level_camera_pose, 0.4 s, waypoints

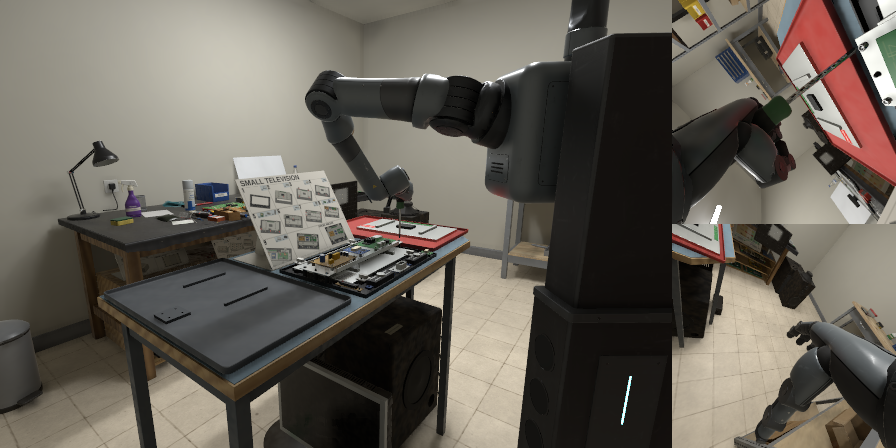R 983 187 1140, 0 100 0, -20 0 98, 96, tips 17 -26 116, 31 121 114, 6 122 115, -20 122 111. L 192 185 1287, -40 19 90, -91 -21 -36, 0, tips 23 -35 94, 25 -44 67, 6 -39 65, -13 -37 59. Base. Camera 370, 0 22 98, 100 1 0
R746547535500600500480500598096t500500500i500500500m500500500r500500500 L548546572460519590409479464000t500500500i500500500m500500500r500500500 B500500500

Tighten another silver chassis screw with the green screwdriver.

Rt500497498i500500501 L545546570443519580418479446000t500499500i500499497m500499493r500499498
